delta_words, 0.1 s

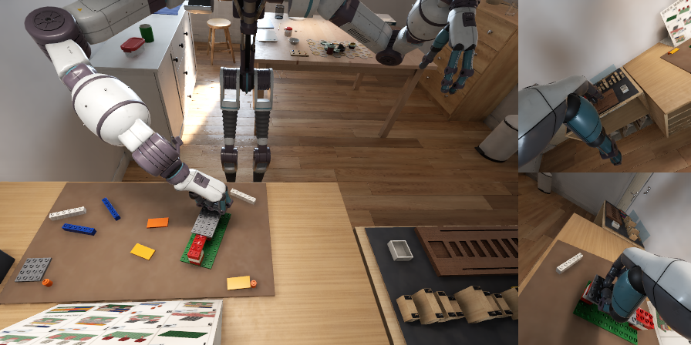R -103 667 439, 3 100 -1, 97 -3 -23, 0, tips 24 46 132, 28 70 134, 9 54 93. L 552 336 723, 0 100 0, -6 0 100, 119, tips 21 13 152, 30 -130 154, 6 -130 154. Base. Camera 748, 4 74 67, 100 -6 0

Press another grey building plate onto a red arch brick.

R left 2 down 14 away 1 tipaway 0t500502500i500499500m500500497 L near 2 tipaway 0 B500500500
